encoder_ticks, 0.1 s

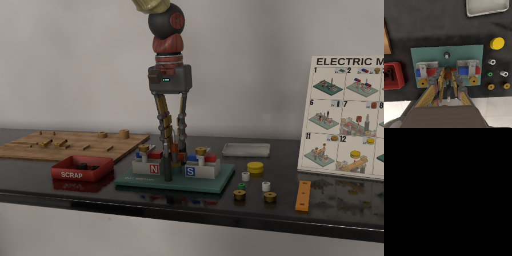R joints 50 32 34 76 0 38 -33, 439 -484 95, 0 0 -100, -28 -96 0, 19. Torso joints 397. Camera -516 -565 376, 97 4 -26, 3 -100 -5
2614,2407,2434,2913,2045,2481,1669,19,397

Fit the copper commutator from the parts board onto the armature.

2615,2408,2434,2913,2045,2482,1669,30,397
